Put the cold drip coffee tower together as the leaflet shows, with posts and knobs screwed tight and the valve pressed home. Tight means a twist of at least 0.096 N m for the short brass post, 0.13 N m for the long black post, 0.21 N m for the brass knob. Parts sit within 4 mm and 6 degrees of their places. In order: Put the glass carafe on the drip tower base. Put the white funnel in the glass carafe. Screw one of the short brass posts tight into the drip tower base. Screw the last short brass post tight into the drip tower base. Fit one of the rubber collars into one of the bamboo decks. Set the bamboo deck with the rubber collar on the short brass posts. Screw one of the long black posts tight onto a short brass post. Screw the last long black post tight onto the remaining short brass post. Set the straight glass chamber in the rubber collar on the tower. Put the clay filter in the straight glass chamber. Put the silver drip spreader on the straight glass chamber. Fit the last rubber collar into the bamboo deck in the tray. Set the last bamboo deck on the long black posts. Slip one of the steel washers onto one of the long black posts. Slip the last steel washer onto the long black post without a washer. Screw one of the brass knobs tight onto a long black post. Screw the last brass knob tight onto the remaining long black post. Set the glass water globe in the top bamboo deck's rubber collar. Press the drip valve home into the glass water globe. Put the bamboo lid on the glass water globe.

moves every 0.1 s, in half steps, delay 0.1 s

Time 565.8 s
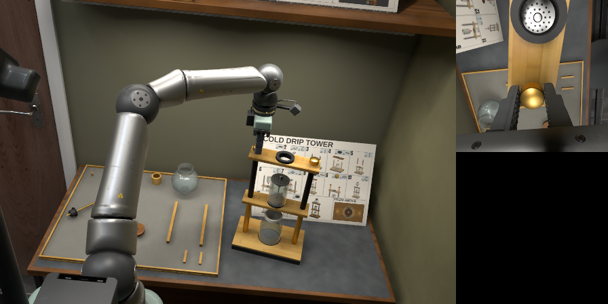C535 R540686520500600500484500401027e460631479

R499500502502590499500e492522517
R499500502500590500500
R499500504500590500500
R499500504502590499500e494524516
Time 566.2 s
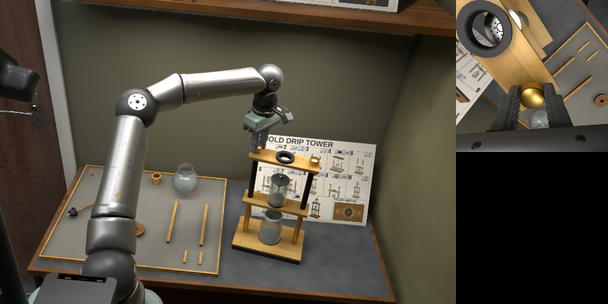C535 R540686520500600500425500434027e458636483

R499500504502590499500
R499500504500590500500
R499500504500590500500e497522513
R501500504502590499500
